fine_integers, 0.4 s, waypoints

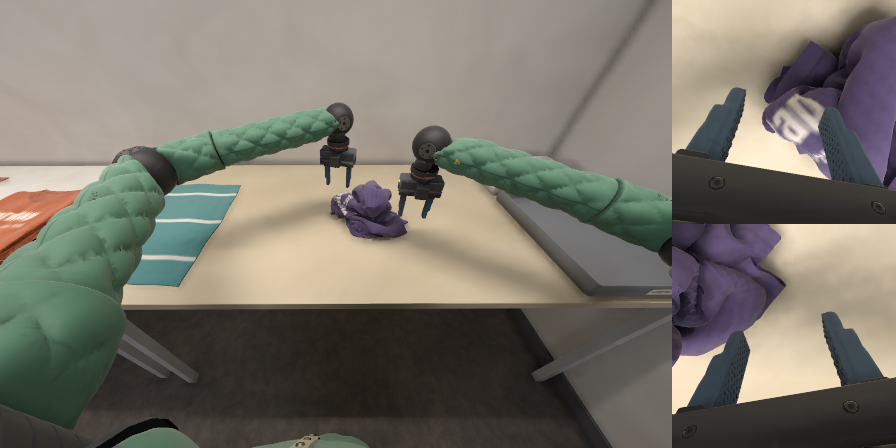R 709 -148 99, 0 0 -100, 0 -100 0, 59. L 834 96 113, 0 0 -100, -13 -99 0, 60. Base. Camera 148 10 522, 75 10 -66, 13 -99 0
70884,-14798,9947,31391,-9,-53,5893,83421,9576,11320,-31325,2087,53,5962,0,0,0

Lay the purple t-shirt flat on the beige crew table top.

71744,-14557,5912,31420,-12,47,5593,85160,8357,6826,-31287,3079,-36,5562,2,-2,-1
